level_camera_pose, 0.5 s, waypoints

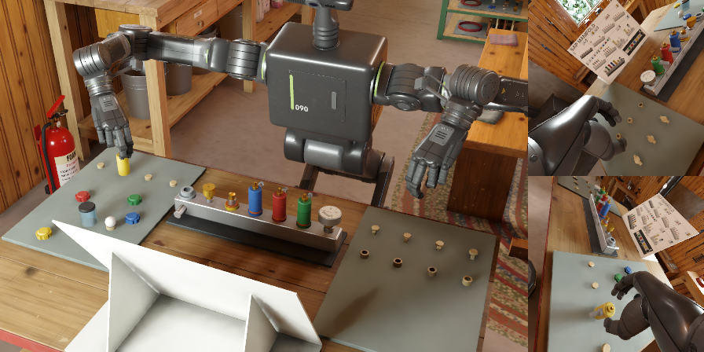R -349 815 1341, 0 100 0, 46 0 -89, 42, tips 15 18 124, 23 75 125, 6 76 125, -10 40 66, -22 39 59. L 320 733 1059, 0 100 0, 70 0 71, 29, tips 15 -25 124, 23 -68 125, 6 -69 125, -10 -40 66, -22 -39 60. Base. Camera 896, 0 56 83, 100 0 0
R413704585500600500546500411042t500500500i500500500m500500500r500500500l500500500 L580683515500600500570500571029t500500500i500500500m500500500r500500500l500500500 B500500500

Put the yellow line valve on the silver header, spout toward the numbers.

R413709585500600500546500411042 L580683515500600500570500571028
